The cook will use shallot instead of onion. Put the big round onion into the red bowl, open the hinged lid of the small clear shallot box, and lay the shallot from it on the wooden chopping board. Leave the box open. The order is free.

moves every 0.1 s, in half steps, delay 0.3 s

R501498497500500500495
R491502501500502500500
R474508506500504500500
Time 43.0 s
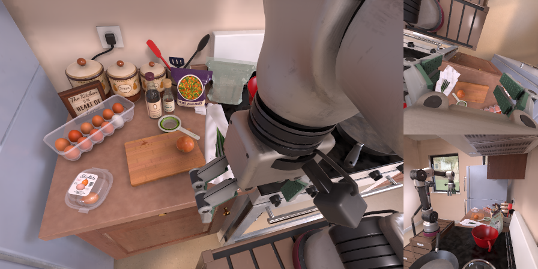C550 R520567278501600500403501475112

R449518516500506500506
R427528522500508500500
R414536528501510502500
R408540529501512502500
R405540531501512502500
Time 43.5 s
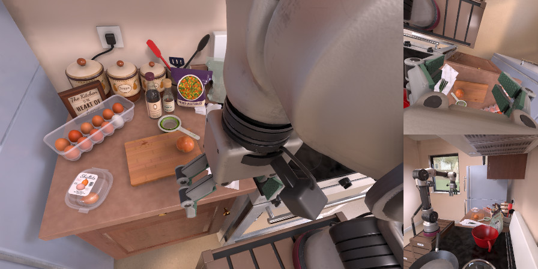C550 R513569281501600500402501479107

R403540532501512502500
R403538532501512502500
R405538531501512502500
R405540531501512502500
R405540531502512503500
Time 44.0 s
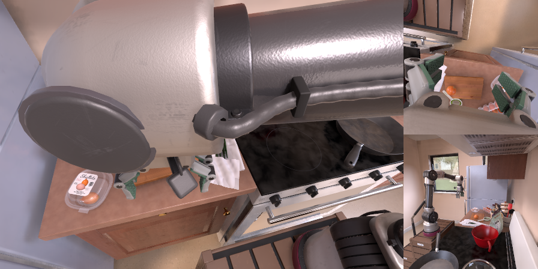C550 R488580289501600499401501489107

R405540531502512503500
R405538531502512503500
R405538531501512502500
R406538533501512502500
R406542533501512502500
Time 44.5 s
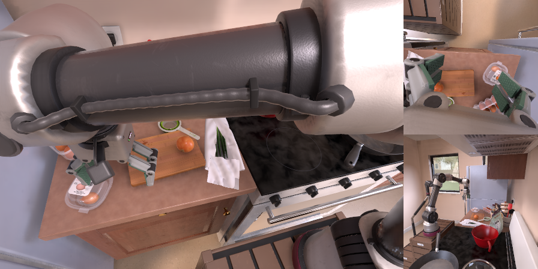C550 R463590297501600500400501500107

R407542532501512502500
R414552528500510504500
R424564524500508504500
R441576519501508502500
R459582513501506502500
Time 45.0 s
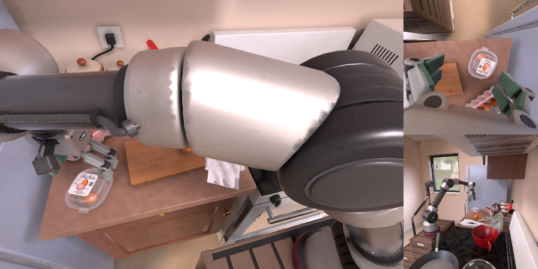C550 R439601306502600500401502510107

R478572506
R492552502
R499528498
R501510497
hold
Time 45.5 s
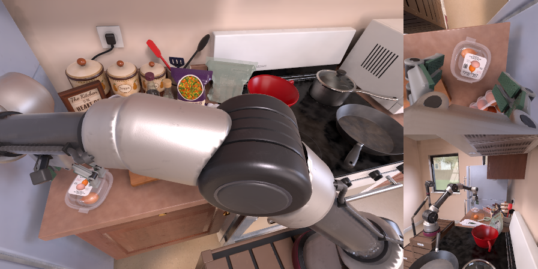C550 R427621310501600500401501515107

hold
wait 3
R505492497
hold
hold
hold
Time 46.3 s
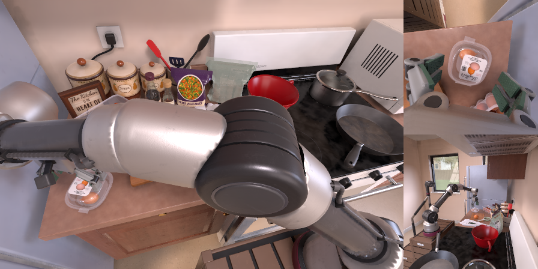C550 R426624310500600500401500515107

R504512502
R506528506
R507544508
R507546503
R505542501
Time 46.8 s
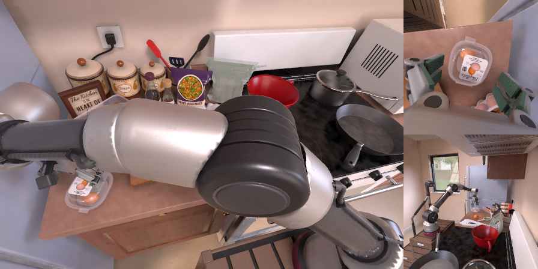C550 R427625311500600500401500515107

R503530501
R502514499
hold
R503496498
hold
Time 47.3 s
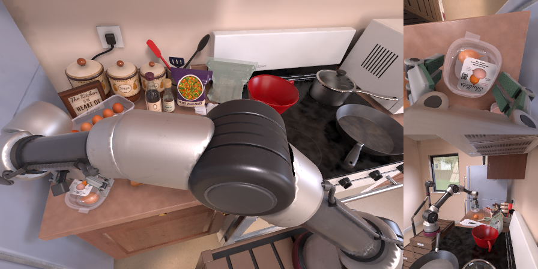C550 R427636312500600500401500515107

hold
R502500499
R502504499
R502506499
R502506499
R502506499
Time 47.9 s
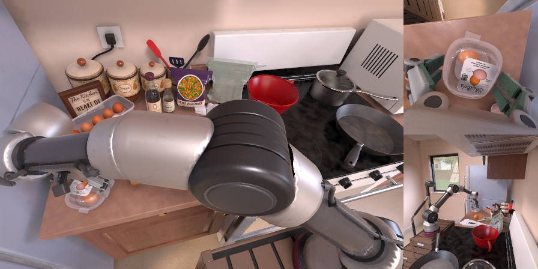C550 R428636312500600500401500515107

R503506498
R503496498
hold
hold
hold
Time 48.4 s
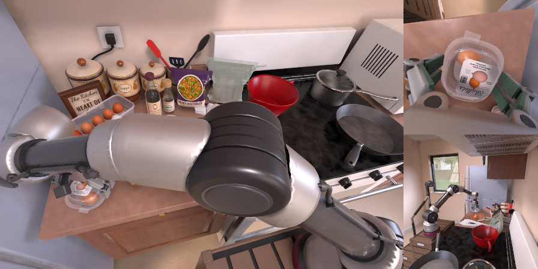C550 R427638312500600500401500515108

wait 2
R502494499500500500460
R502492499500500500460
R502494499500500500460
hold
R502498499501500502460
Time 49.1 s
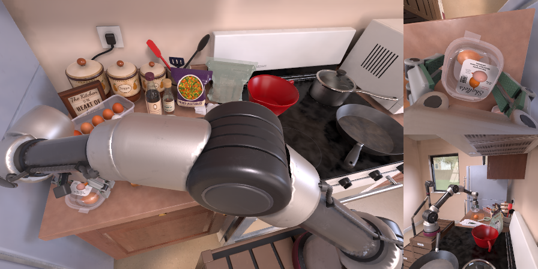C550 R427638312500600500401500515107

R502500499501500502490
R503500498500500500490
R503500498500500500490
hold
hold
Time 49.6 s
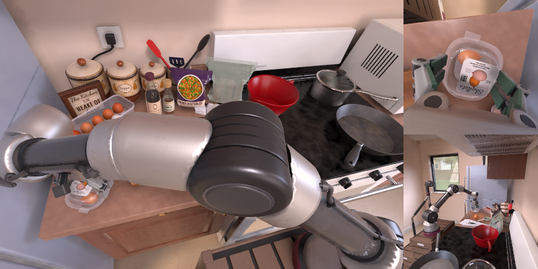C550 R427637312500600500401500515099

R502490499505498497500
R502482499510496494500
R502474499515490491500
R504474500519486489500
R505476497523480488500
R504478495526476489500
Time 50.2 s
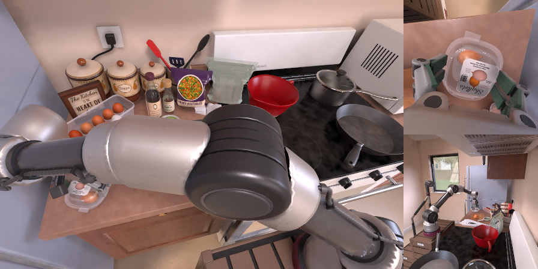C550 R427635312503600505401503513099

R504480495526474489500
R504482495526474489500
R506484494527474491500
R505482492529474490500
R506482494528474488500
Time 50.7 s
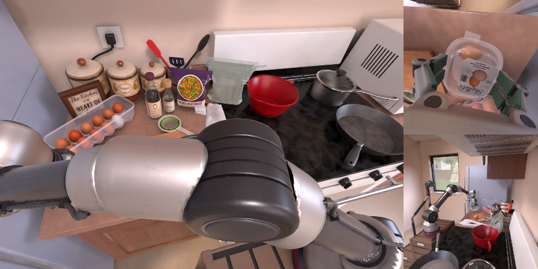C550 R428630311510596526401512494099

R505482492527474491500
R508486493529476494500
R509490488530476496500
R510494485531476498500
R510494482531476500500
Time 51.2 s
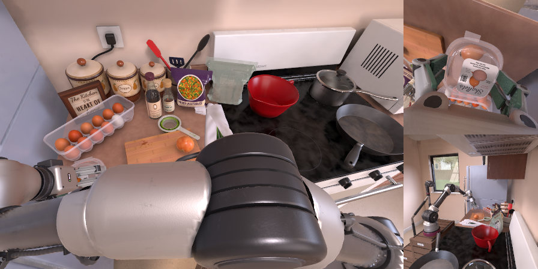C550 R429627310509586551406524476099

R511494484531476500500
R510494482531476500500
R510496482531476500500
R510496482531478500500
R513496483532480502500
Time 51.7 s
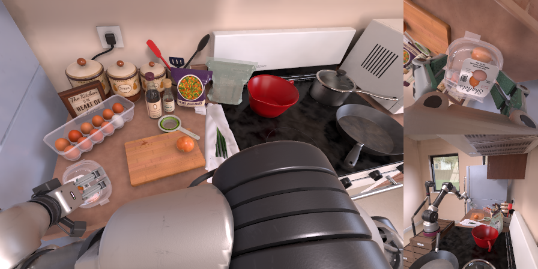C550 R430626307497569573413534464099

R512498481533482504500
R513502478534484506500
R513504478535488507500
R514502480536490509500
R512502481533492508500
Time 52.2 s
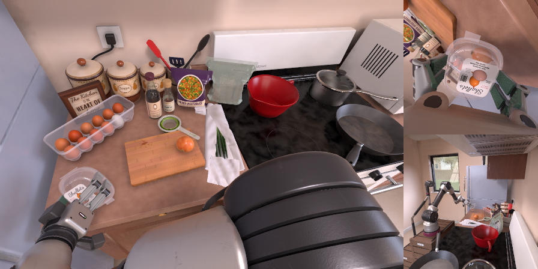C550 R433626302482546587420544460098

R510502485525494506500
R507500489516496504500
R505498492508498502500
hold
R502496499
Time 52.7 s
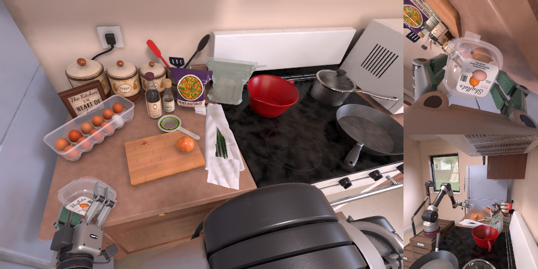C550 R435627298472520594420548466098

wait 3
R502498499
R502502499
R502506499
R503508498
R502496499
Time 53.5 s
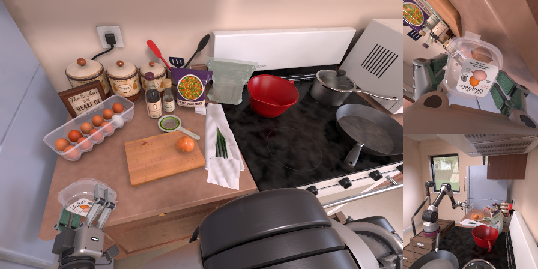C550 R435628297472518594420549466098

hold
hold
hold
hold
hold
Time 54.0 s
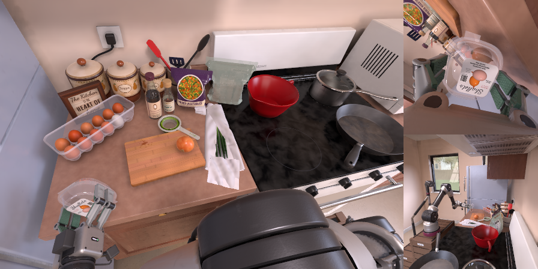C550 R435628297472518594419549466098

R505500497
R506504494
R506504490
R506506487
R505506485
R508506486
R508506486
R506506487
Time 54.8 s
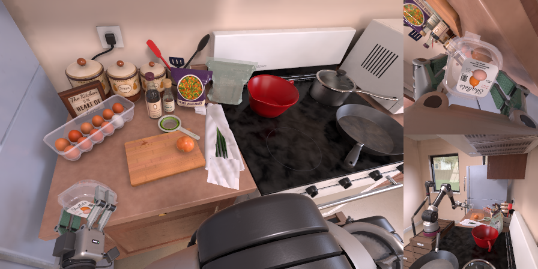C550 R436628296472517594419549467098

R505508488
R506508490
R505508492
hold
hold
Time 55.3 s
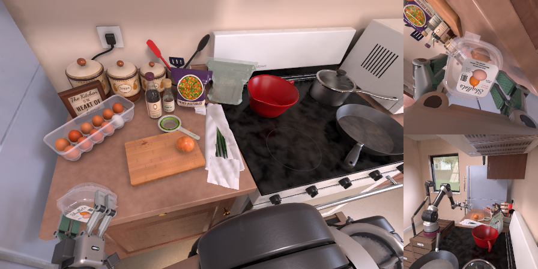C550 R436628293472517595419549467098

hold
R500506500495502496500
R501504502492506495500
R499502503490508494500
R500500504490508494500
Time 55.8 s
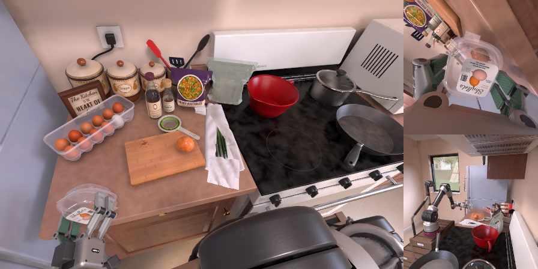C550 R437628292472516595419549467098

R501498506490508494500
R501498506488506495500
R501496509484504493500
R500496512480504493500
R499496514477502493500
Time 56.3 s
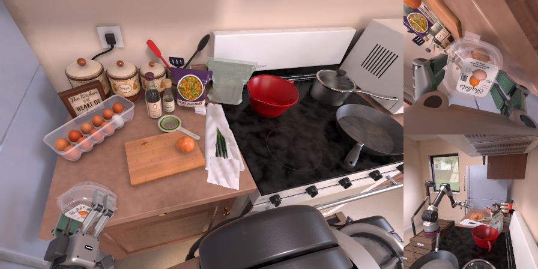C550 R436628294479524595419550469098

R498496513477500493500
R497496514475500494500
R497496514475500494500
R498496515475500494500
R498496515475500494500
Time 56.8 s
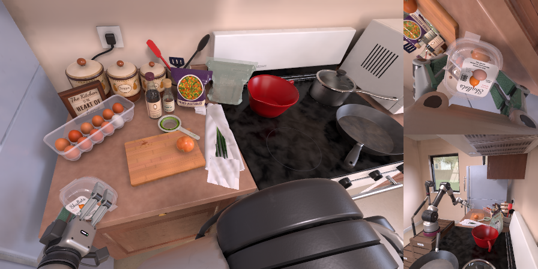C550 R435627297483543589421549462098

R497496514475500494500
R495496512475500494500
R495496512475502494500
R495498512473504493500
R495498512474506495500
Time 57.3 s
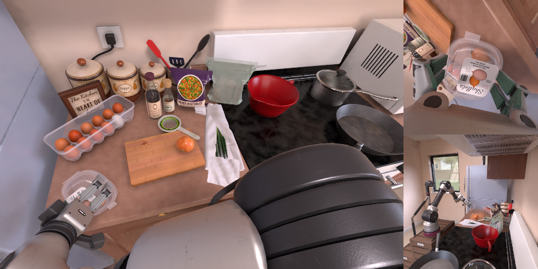C550 R434628301486562577424544452098

R495498512472506496500
R494496510472508496500
R494496510471510499500
R493496509471512499500
R492496507469516500500
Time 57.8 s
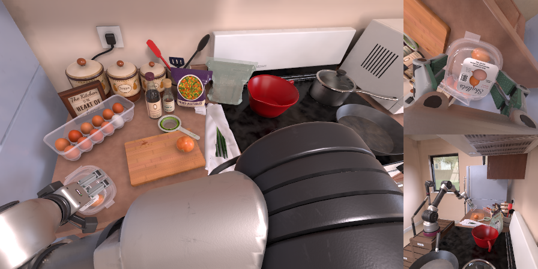C550 R432628305493579560424535445098

R491498505470518501500
R491498505470520501500
R490498503470524501500
R488500503470528501500
R487502501473530502500
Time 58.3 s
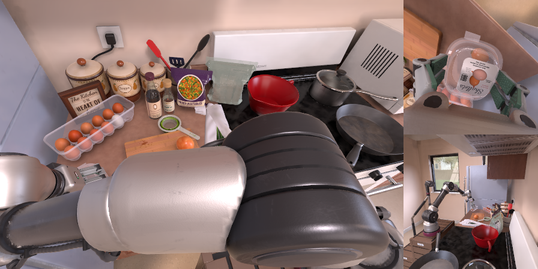C550 R429629307499592538417521449098

R488502500473530502500
R490500499476532503500
R490502499476534503500
R490500499478534502500
R491502501476532503500
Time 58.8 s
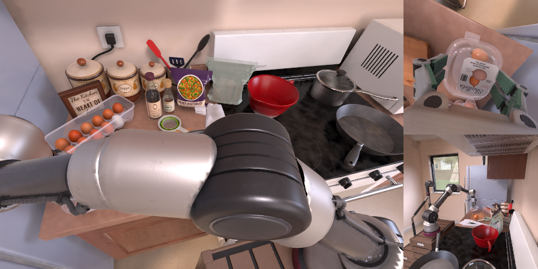C550 R426629307504599514406509468098

R494500501477532504500
R497500502474530504500
R499496503473528505500
R500494504471526506500
R504494507468524505500
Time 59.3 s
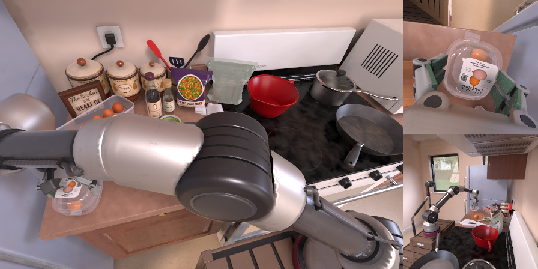C550 R423631307503600492400502496098

R505494509466520506500
R506492510463514508500
R507488512461508509500
R506486515460504507500
R506484515460502507500
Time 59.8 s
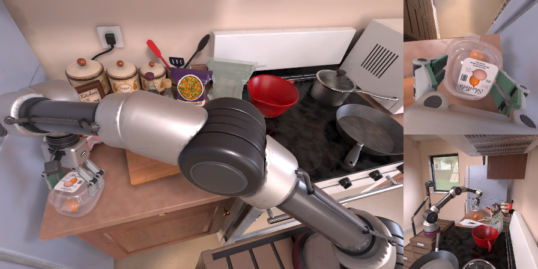C550 R423630309494594466401500517098

R506484515458502508500
R507484516459500510500
R507484516459500510500
R508486518458500508500
R508488518458500508500
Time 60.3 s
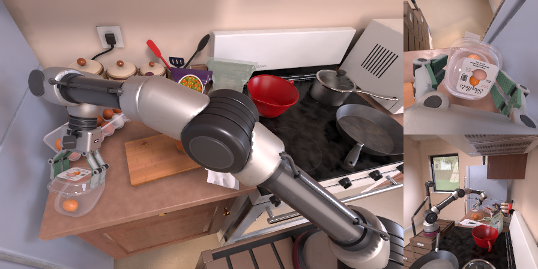C550 R424627312486576436402499521098

R510490520459498510500
R508490518461498509500
R507492516463500508500
R507494512471500506500
R508496509480500505500
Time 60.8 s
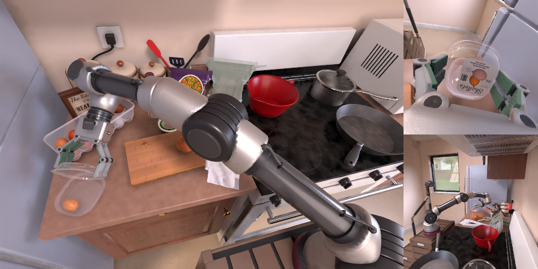C550 R425624317481548414402499521098

hold
hold
hold
R502496499500500500514
hold
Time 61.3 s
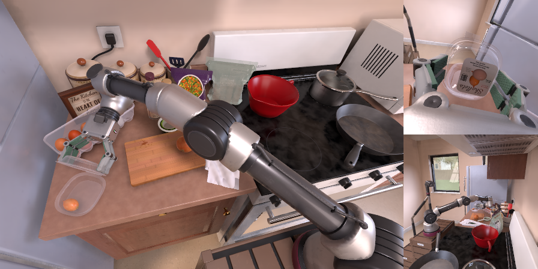C550 R425623320479531407402499521098

hold
R503496498
hold
hold
hold
hold
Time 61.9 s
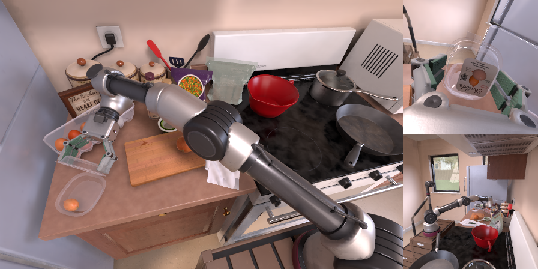C550 R425624320480531407402499521108

R504492502506500499500
R503486505512500497500
R503480505520500495500
R503478505524502493500
R504472502530502492500
R504468500534500491500
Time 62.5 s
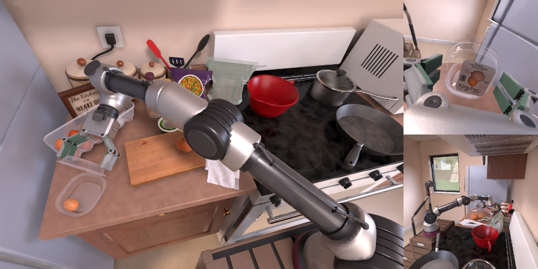C550 R426622321480536409402499521112

R502462496537500492500
R501462497538500494500
R502460496540500493500
R501462495539500491500
R501462490539500491500
